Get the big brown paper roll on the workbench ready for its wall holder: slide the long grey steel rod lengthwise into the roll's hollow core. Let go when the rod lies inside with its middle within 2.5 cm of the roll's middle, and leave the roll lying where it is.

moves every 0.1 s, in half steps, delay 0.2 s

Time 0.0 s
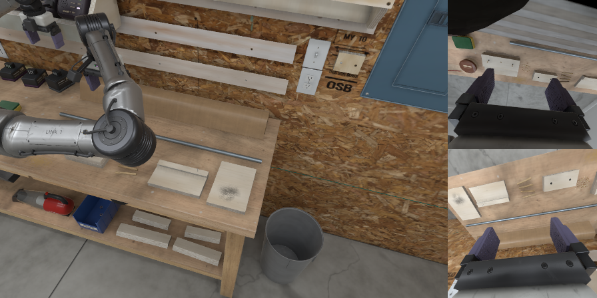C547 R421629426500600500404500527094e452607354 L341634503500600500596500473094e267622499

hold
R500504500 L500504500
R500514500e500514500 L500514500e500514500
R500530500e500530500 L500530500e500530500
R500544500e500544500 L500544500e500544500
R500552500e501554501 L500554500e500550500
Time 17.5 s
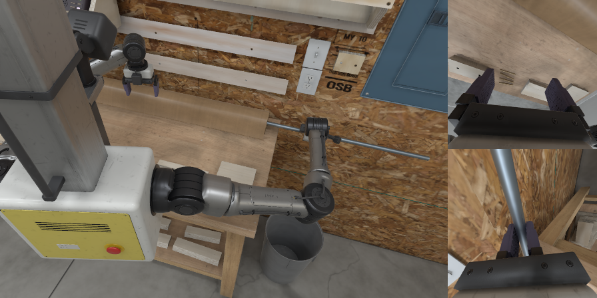C547 R595710475519574564478567429017e571682366 L429666474500600500600500498094e359654452

R399506529503496506500
R419502524501498504500
R443500518500498503514
R473498509500498503513
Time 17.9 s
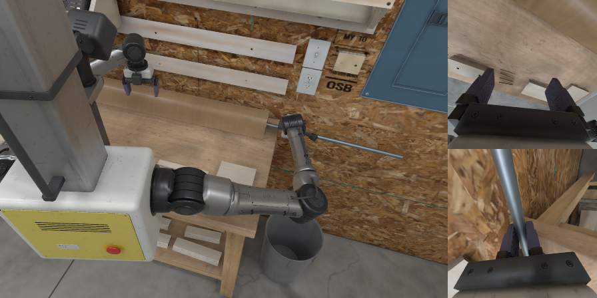C547 R576711481517574565477567429017e569687369 L429666474500600500600500498094e359654452

R493498504
R503498500501498501500
hold
hold
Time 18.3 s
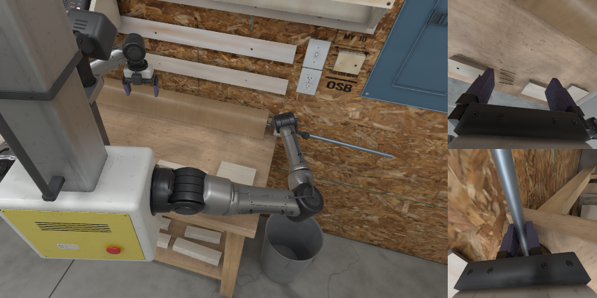C547 R571712482515575565476566429017e568689372 L429666474500600500600500498094e359654452

hold
hold
R500498500
hold
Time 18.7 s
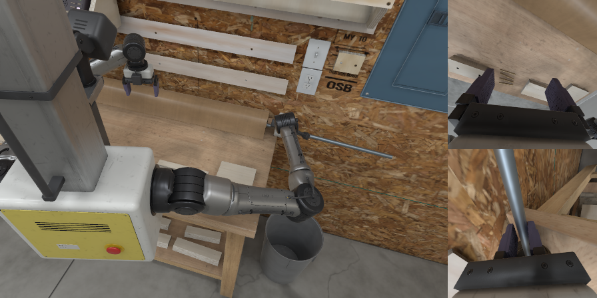C547 R571711482515574565477567430030e568689371 L429666474500600500600500498094e359654452

hold
hold
hold
hold
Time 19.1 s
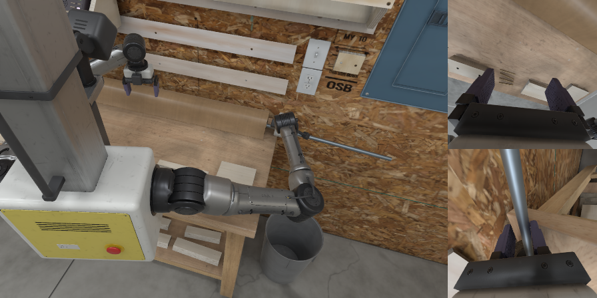C547 R571711482515574565477567429030e568689371 L429666474500600500600500498094e359654452

hold
R499502499
hold
R499502499
hold
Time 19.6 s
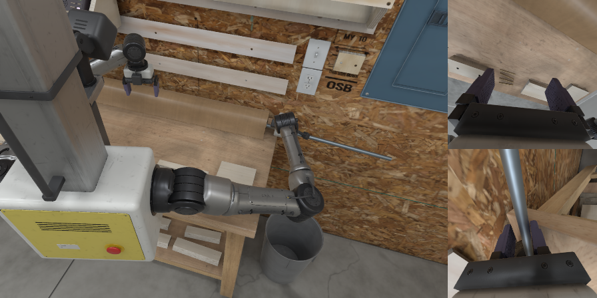C547 R571712482515574565477567429030e568689371 L429666474500600500600500498094e359654452

R500500500
hold
R513502496500500500514
R537506490
R564508484e506488483
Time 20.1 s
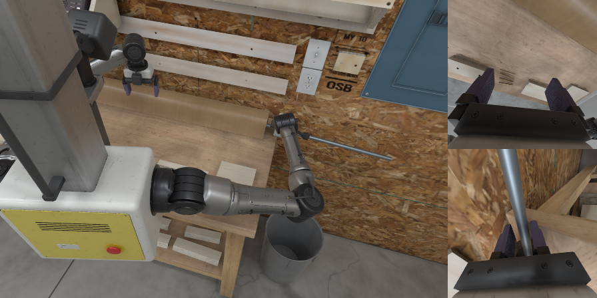C547 R571712482515574565477567429030e568689371 L429666474500600500600500498094e359654452

R583510477e508486479
R591510475501500501500
R594510472
R594506472
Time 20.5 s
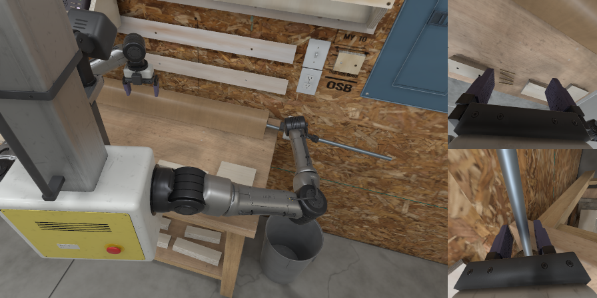C547 R582713479515574565477567429044e569687368 L429666474500600500600500498094e358654452

R594508472499500501500
R593506473
R593506473
R594506472500502500492
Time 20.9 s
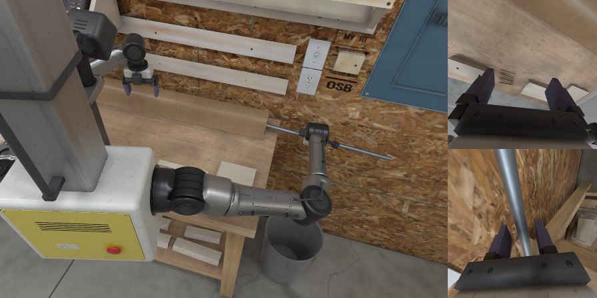C547 R602715474514574566476567430044e571684366 L429666474500600500600500498094e359654452

R594508472
R587506476501500499480
R570504481
R546502487
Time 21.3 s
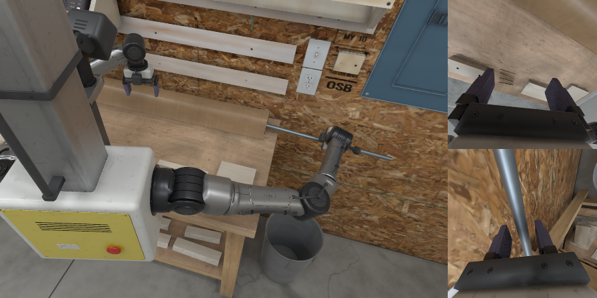C547 R624717467513574566475567430038e569684372 L429666474500600500600500498094e359654452

R521502494
hold
hold
R499500501500502500476
